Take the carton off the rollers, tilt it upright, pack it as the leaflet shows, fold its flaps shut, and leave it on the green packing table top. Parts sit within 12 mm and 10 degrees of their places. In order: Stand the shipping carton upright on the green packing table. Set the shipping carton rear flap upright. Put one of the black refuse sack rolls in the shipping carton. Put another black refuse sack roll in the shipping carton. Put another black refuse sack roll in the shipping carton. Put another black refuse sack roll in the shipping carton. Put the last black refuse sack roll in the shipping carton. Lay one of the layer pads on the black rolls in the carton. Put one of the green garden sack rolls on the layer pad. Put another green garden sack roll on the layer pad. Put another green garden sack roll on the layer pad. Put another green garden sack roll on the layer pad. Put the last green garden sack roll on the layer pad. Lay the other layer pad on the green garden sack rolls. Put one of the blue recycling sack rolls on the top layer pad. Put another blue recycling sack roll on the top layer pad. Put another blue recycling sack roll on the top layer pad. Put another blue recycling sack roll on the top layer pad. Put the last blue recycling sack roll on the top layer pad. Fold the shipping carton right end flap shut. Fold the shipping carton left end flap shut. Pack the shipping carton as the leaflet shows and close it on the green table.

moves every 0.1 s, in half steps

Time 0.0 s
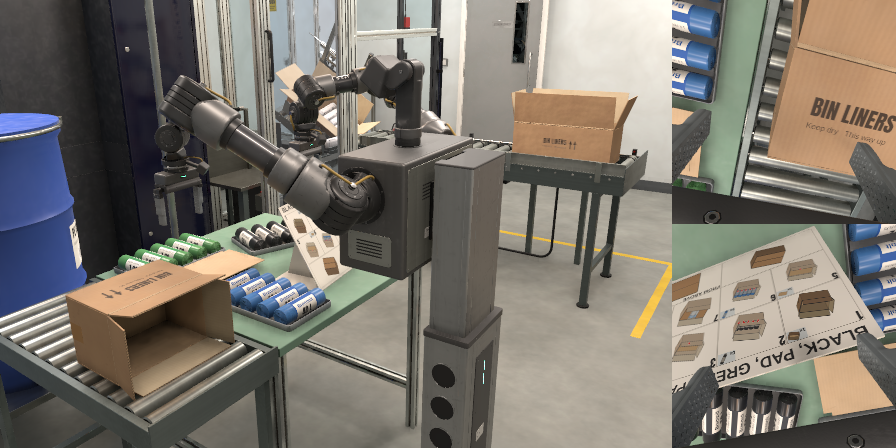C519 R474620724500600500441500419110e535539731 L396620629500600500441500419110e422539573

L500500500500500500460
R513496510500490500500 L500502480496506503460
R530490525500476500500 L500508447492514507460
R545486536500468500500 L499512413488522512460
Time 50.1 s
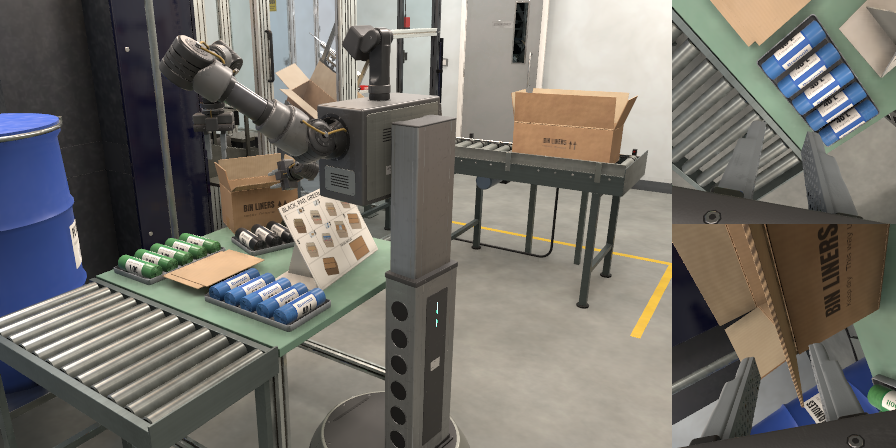C519 R434645820433538564517591463040e522587823 L412591682500600500600500502030e411519620

R468532569
R469532567
R475524554
R485516537
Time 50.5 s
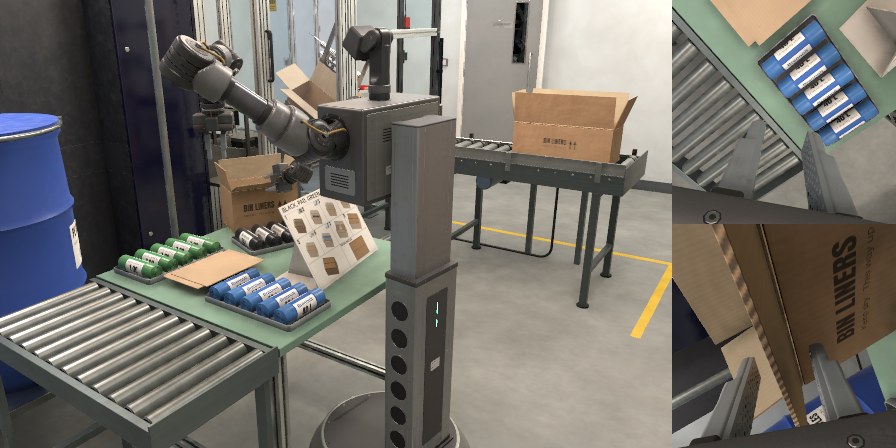C519 R428651833433538564516592463040e517580820 L412591682500600500600500502030e411519620

R493508519
R499502506
hold
R500500500500500500460
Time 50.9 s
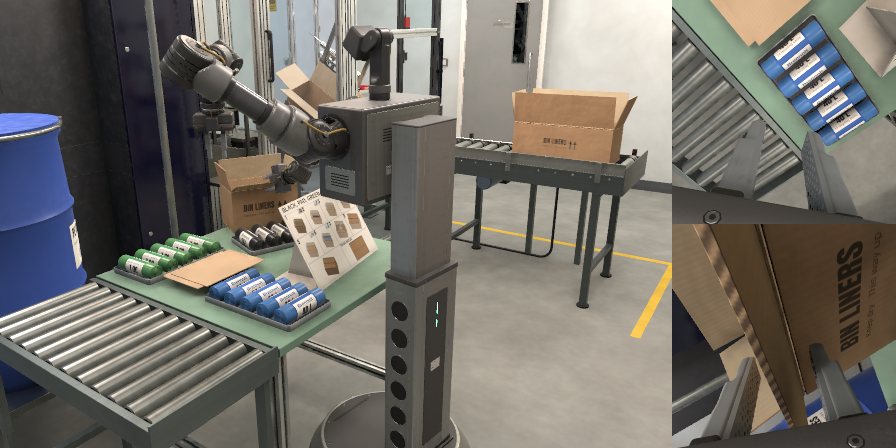C519 R427652835433538564517592463040e517580820 L412591682500600500600500502030e411519620

hold
hold
hold
hold
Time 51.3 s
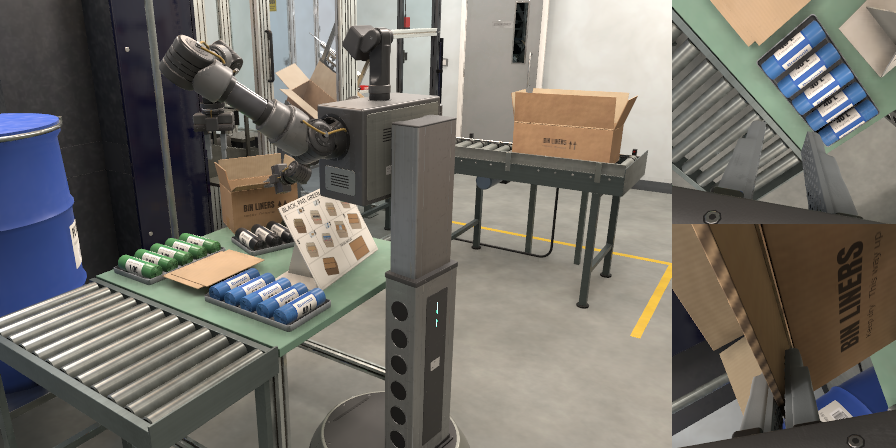C519 R427653835433538564517592463004e517580820 L412591682500600500600500502030e411519620

hold
hold
hold
R496488509487500494500e509486509
R492476518476498489500
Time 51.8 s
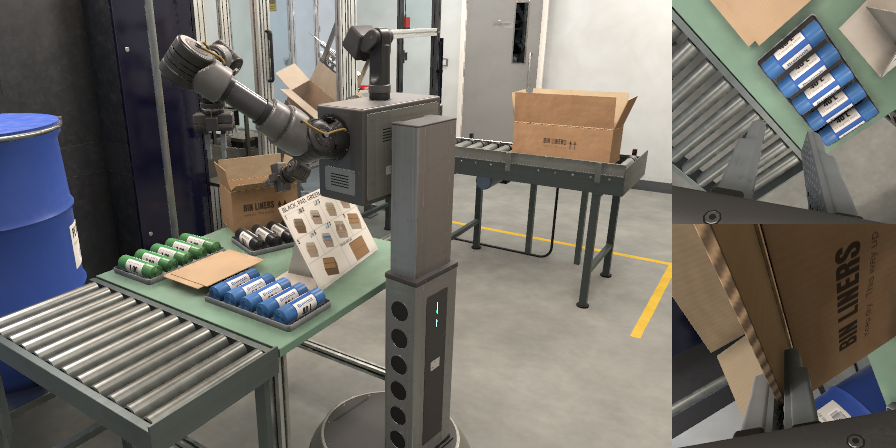C519 R426651836435543562519589458003e518580820 L412591682500600500600500502030e411519620

R492470523471498486500
R493474519471498486500
R498476514471498486500
R500478509471496486500
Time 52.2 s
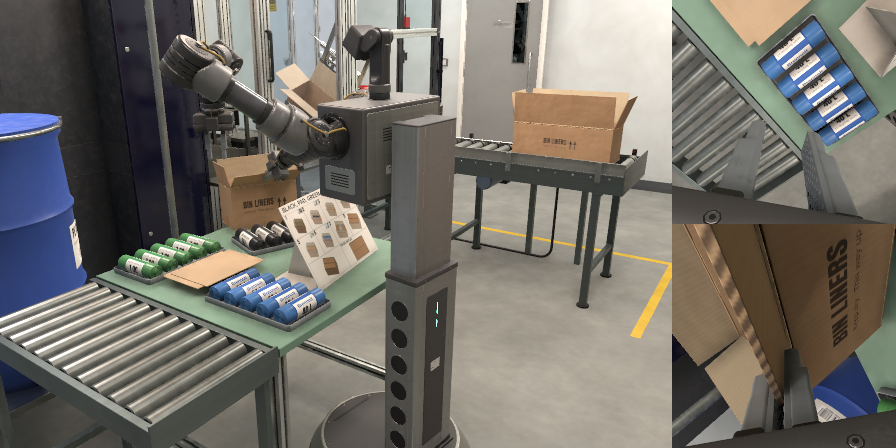C519 R425646840438561550528576442003e522574823 L412591682500600500600500502030e411519620

R502480505471496486500
R502484501471494486500
R503486499472494485500
R504488500472494485500
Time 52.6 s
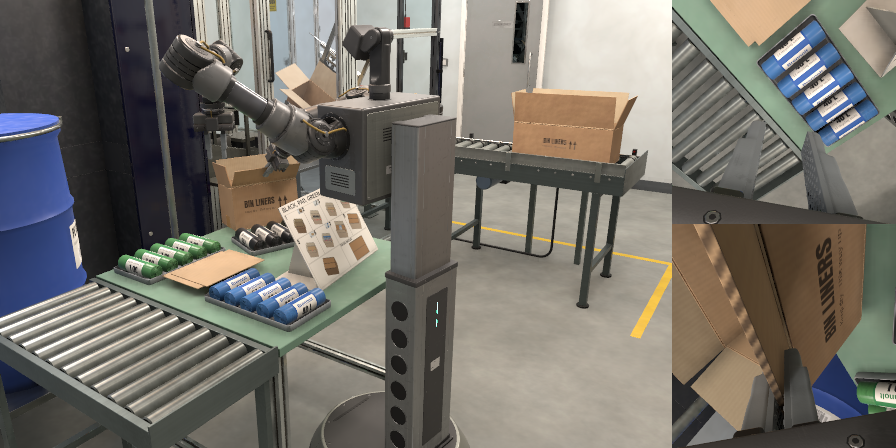C519 R426643840444576534538560429003e523570824 L412591682500600500600500502030e411519620

R505490498472494485500
R507492494472492485500
R505494494473492483500
R505496494475492484500
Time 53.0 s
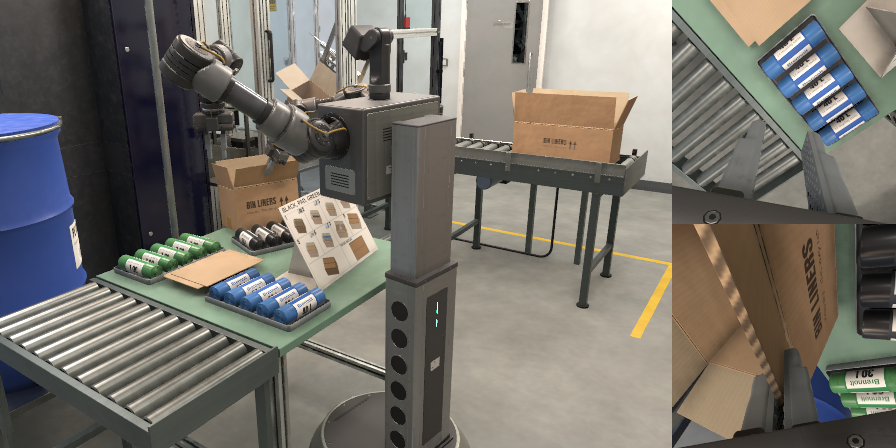C519 R427642839452586515547540421003e521568823 L412591682500600500600500502030e411519620

R506498492475494484500
R508502493473494483500
R508508493473496483500
R508514493475498484500
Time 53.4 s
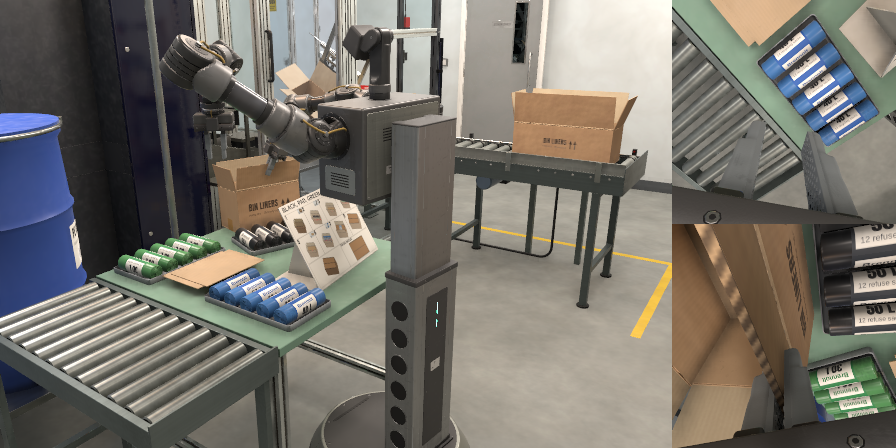C519 R428643838462592495554518418003e513568817 L412591682500600500600500502030e411519620

R507516490480500486500e446516450
R504514491485500489500e451514457
R503508495492502494500e476510471
Re493504488
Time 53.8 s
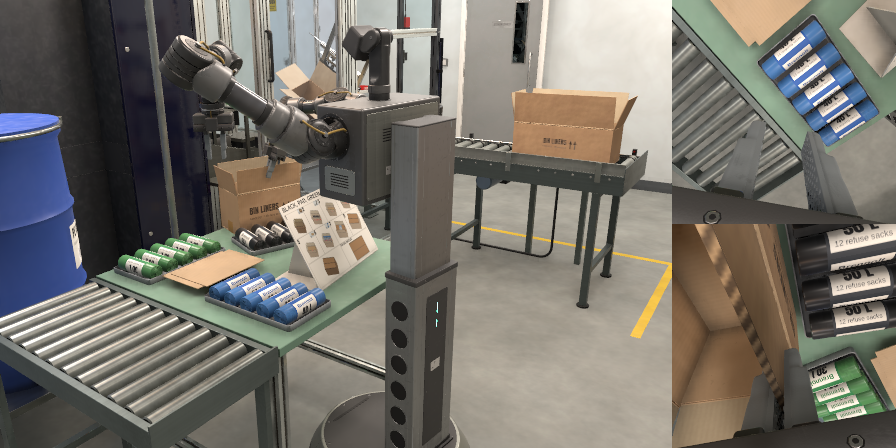C519 R429645836468594487554507416003e504571808 L412591682500600500600500502030e411519620

hold
R502500501500500500527
hold
hold
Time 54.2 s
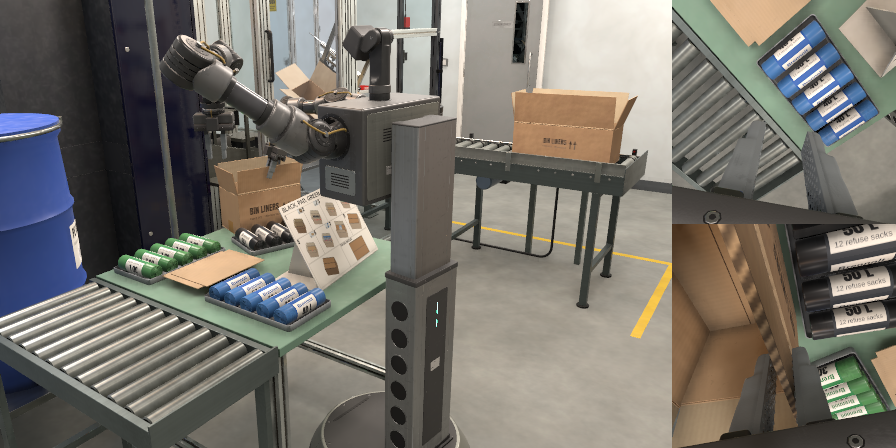C519 R429645836468594487554507416022e503571808 L412591682500600500600500502030e411519620

hold
hold
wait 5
R501476498
R502452496
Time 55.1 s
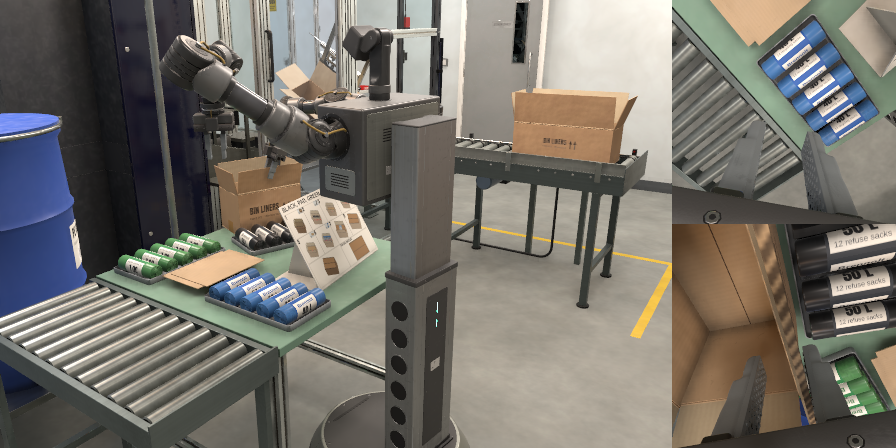C519 R429645836468594487554507416030e504570808 L412591682500600500600500502030e411519620

R504432497
R505432494500498500532
R509418491501496498500
R516414485502494496500
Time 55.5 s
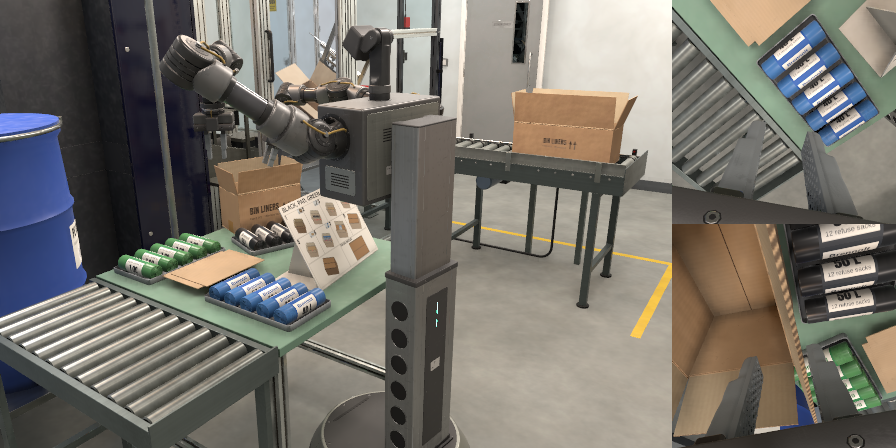C519 R430632835468594487555507417036e506560809 L412591682500600500600500502030e411519620

R537450473503484493500
R560494462507472490500
R571526456508466488500
R573532457508464488500
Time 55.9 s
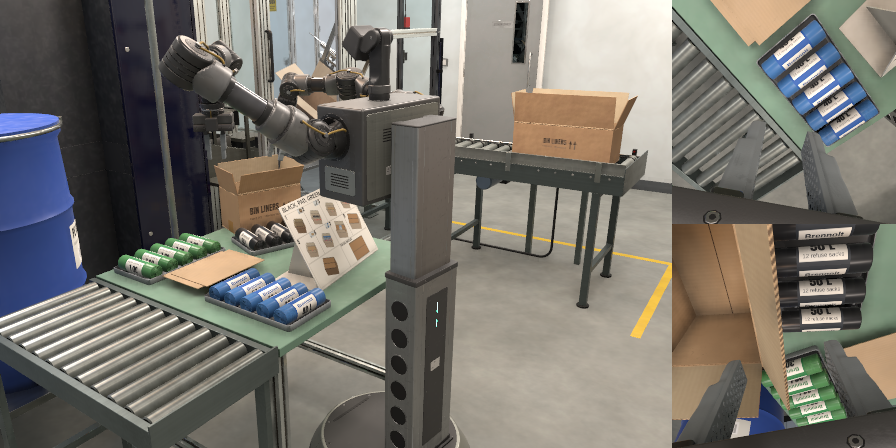C519 R440625828476596487568507427062e515553816 L412591682500600500600500502030e411519620

R572538454508464488500e547492533
R570538453508464488500
R568542459510466489500
R565550464510464489500
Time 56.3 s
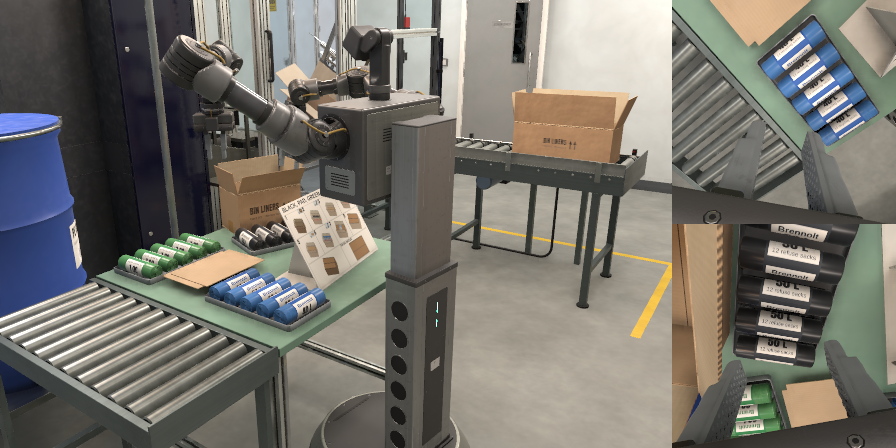C519 R454633819486598488584505447062e524552822 L412591682500600500600500502030e411519620

R563562470511464492500
R559574472512464493500
R556584475514466493500
R550588477513466495500
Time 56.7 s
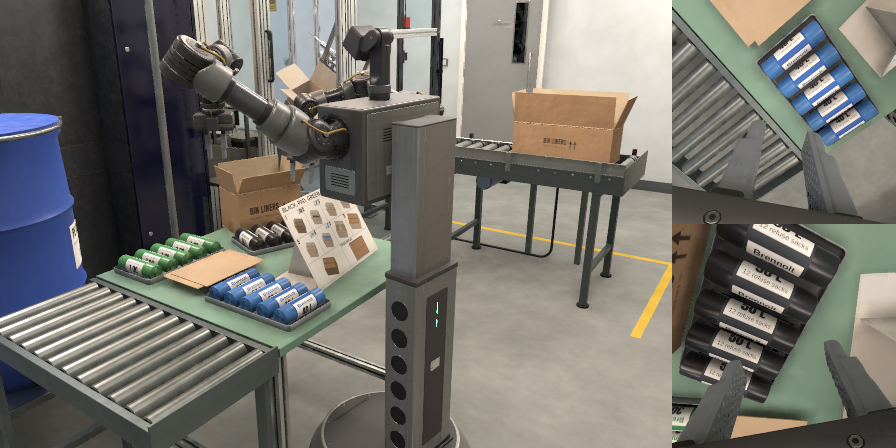C519 R466648814494600495595504470062e527558825 L412591682500600500600500502030e411519620

R549590476513466495500
R549592476513464495500e491540500
R548590478513466495500
R548590478513466495500
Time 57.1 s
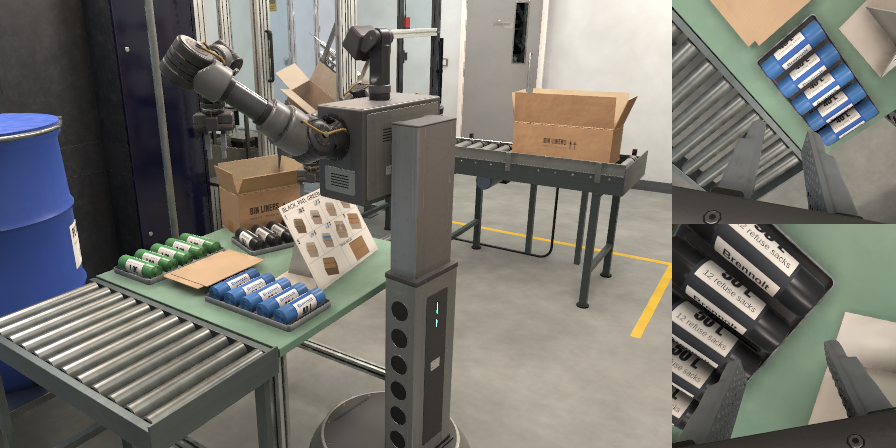C519 R476666809498600503600503494062e527566826 L412591682500600500600500502030e411519620

R543582478512470497500
R534568483511474496500
R522540490507484499500
R509516495
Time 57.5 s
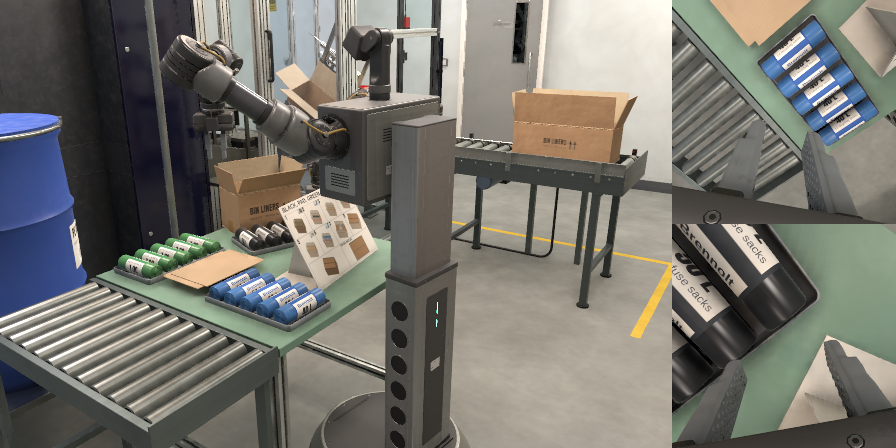C519 R483680806499599510599500513062e525575825 L412591682500600500600500502030e411519620

R502500501500500500500
hold
hold
B501500504
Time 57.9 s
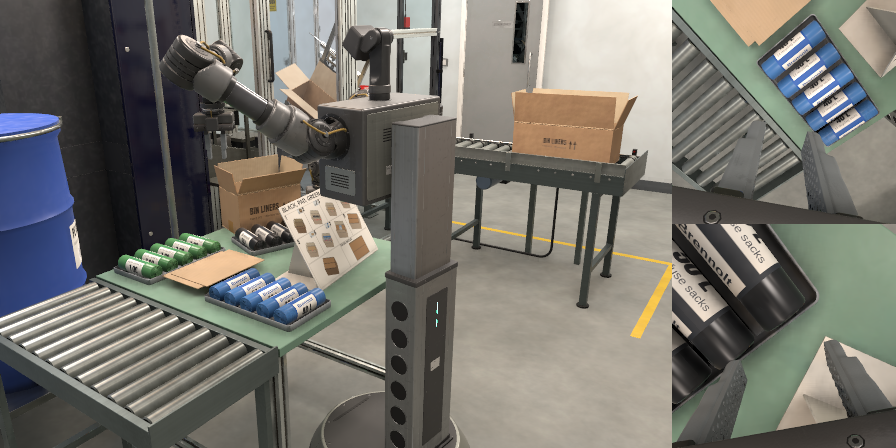C519 R483680806499599510599500513062e525575825 L412591682500600500600500502030e411519620

B503500515
B507500531
R497500496 L499500497 B511500547
L495502496 B514501560
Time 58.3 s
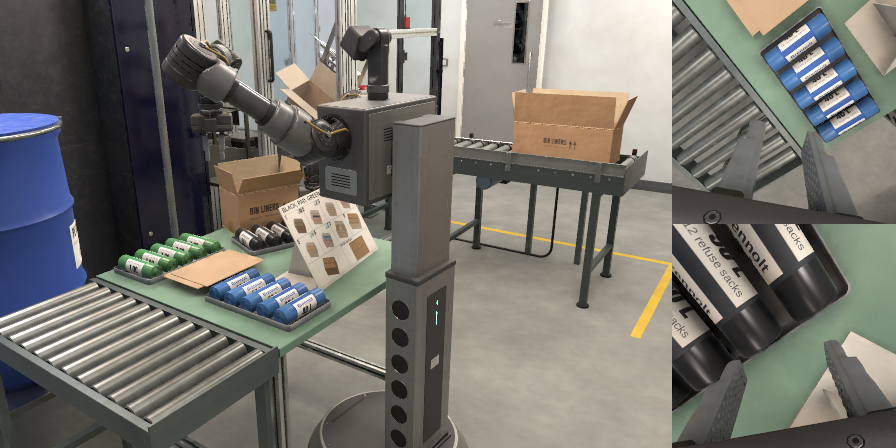C519 R473680803498599510598500520062e513575826 L411591674500600500600500509030e415519612

R495500497 B516501571
R496500498 B517501575
L502500496 B517501574
B516501571
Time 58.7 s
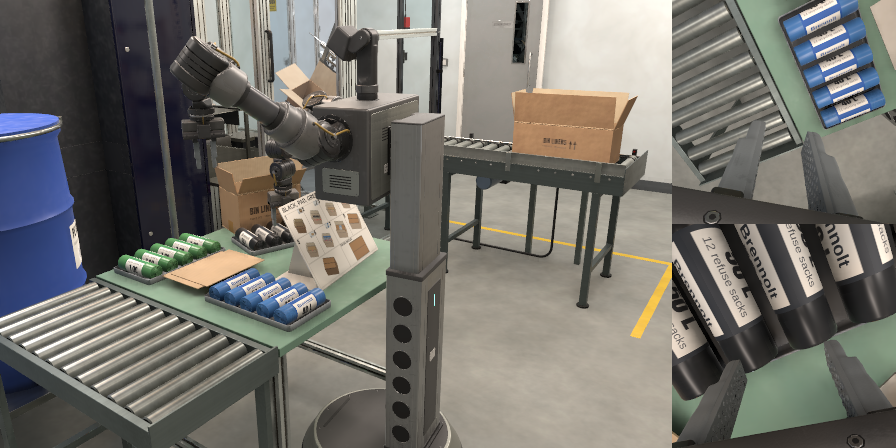C519 R444680790496599509592500539062e479575821 L410592652500600500596500530030e427520592

B515501565
B512501553
B509500538
R504500502 L501498503 B505500520
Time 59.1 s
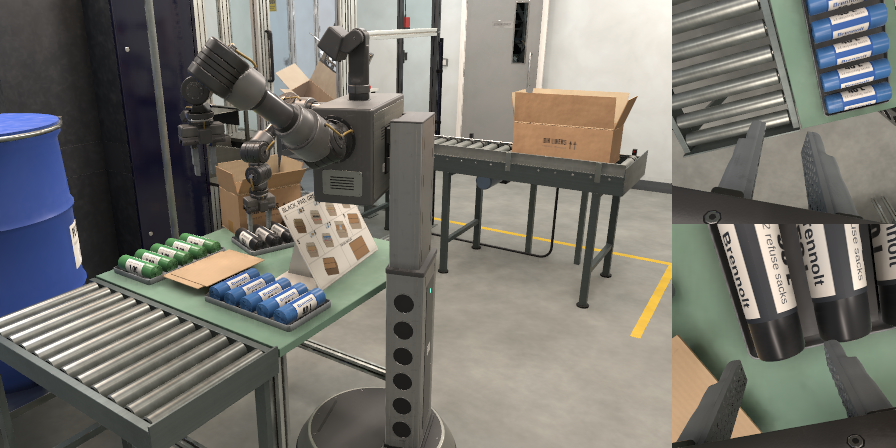C519 R425680777495599509585500553062e455575813 L413592635500600500590500544030e439520579

L502498505
R504500506
hold
hold
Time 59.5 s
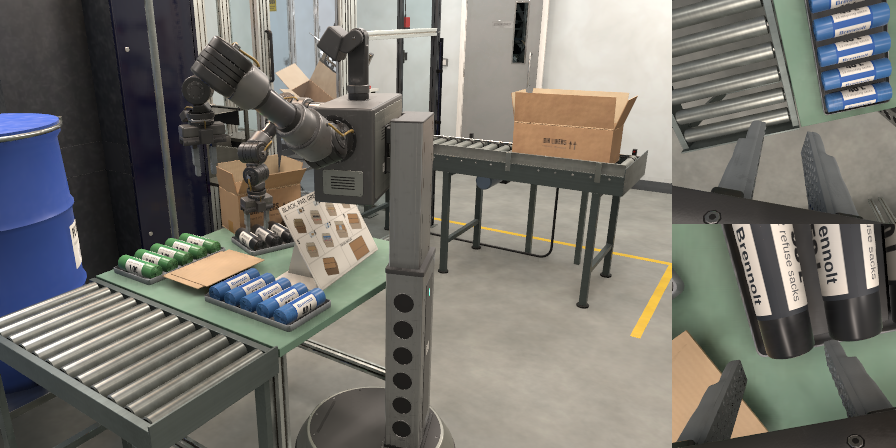C519 R424680777495599509584500554062e453575812 L414591634500600500589500545030e440519578

L498500499
hold
hold
hold
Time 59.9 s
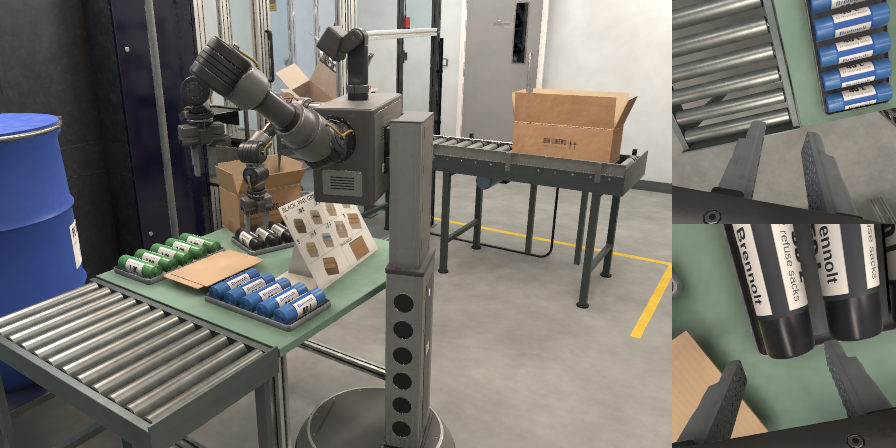C519 R424680777495599509584500554062e453575813 L413591634500600500589500545030e440519578

R492518518
R479538535
R474554547
R470554546
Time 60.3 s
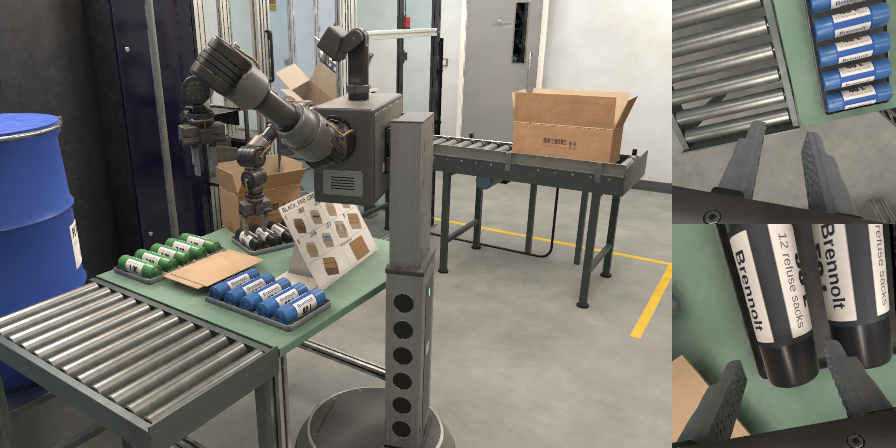C519 R421687782495600509584500554062e454579814 L413591634500600500589500545030e440519578

R478550538e510552507
R486544526
R493536515
R496524505501502503500
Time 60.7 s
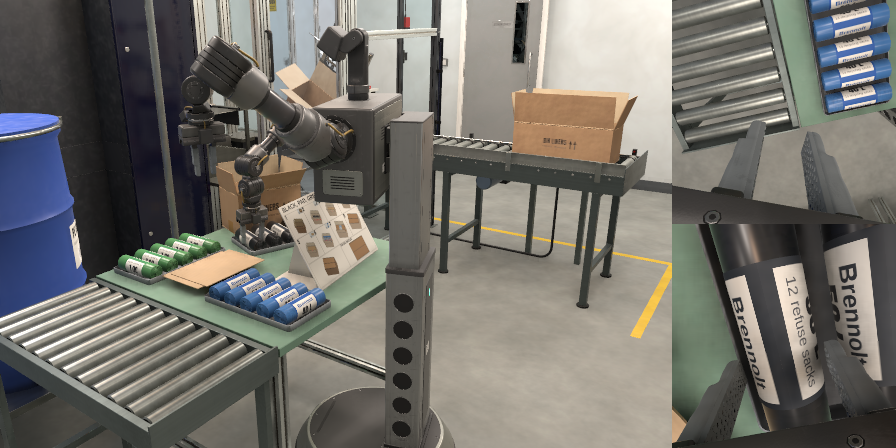C519 R417696788495600508584500554062e456588814 L413591635500600500589500545030e440519578

R500512500
hold
hold
R500500500500500500460
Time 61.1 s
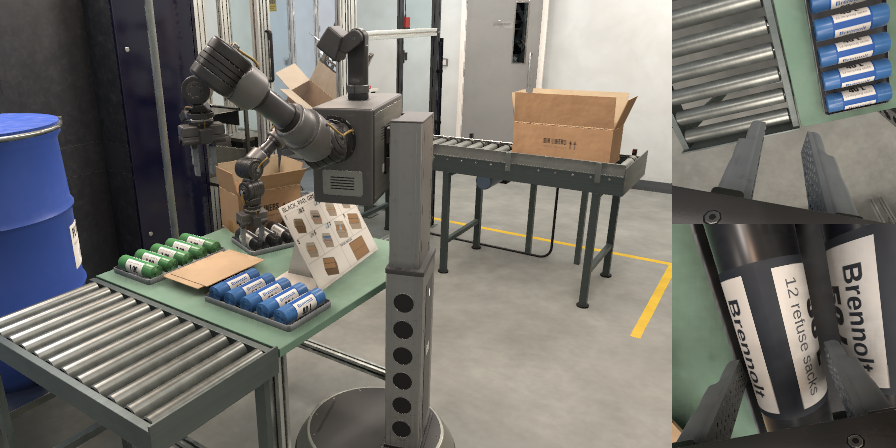C519 R417697788494599509585500553062e456589814 L413591634500600500589500545030e440519578

R500500500500500500460
R500500500500500500460
R500500500500500500490
R500500500500500500490
R500500500500500500490
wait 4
R500484500
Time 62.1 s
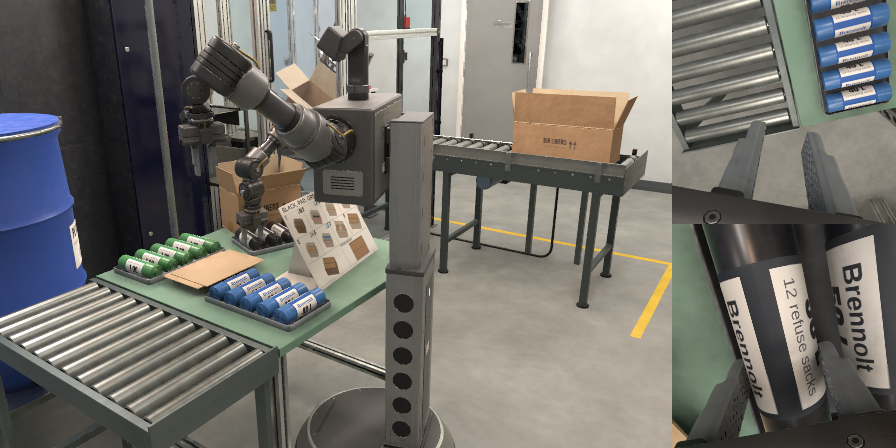C519 R417697788494599509585500553053e456589814 L413591634500600500589500545030e440519578

R502468496
R509454485
R521448468
R532444451
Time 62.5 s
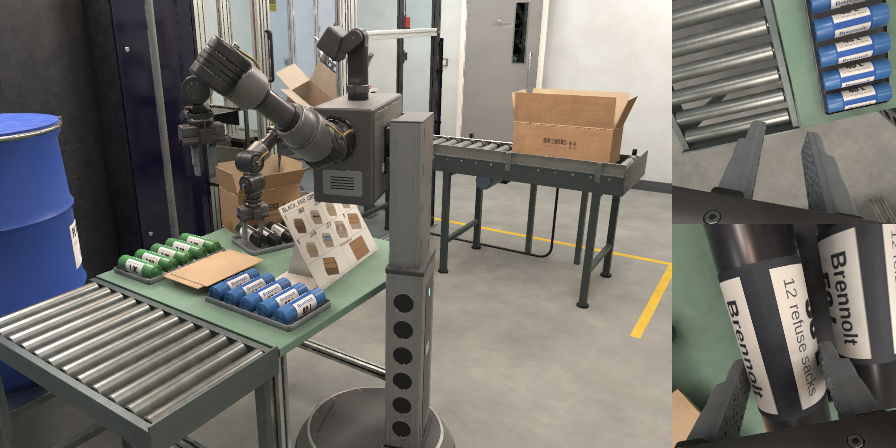C519 R419690785494599509585500553053e456584815 L413591635500600500589500545030e440519578

R535442444
R533430449
R522414462e493436492 Le501500498
R512400479
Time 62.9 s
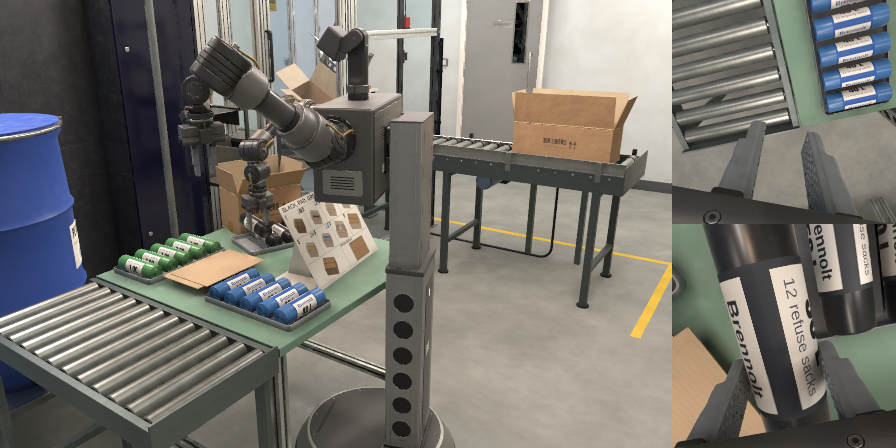C519 R425678776494599509585501553053e455575814 L413591634500600500589500545030e440519578

R506392492
R502390501e515416509
R499386502e515398496
R499388502e520394494
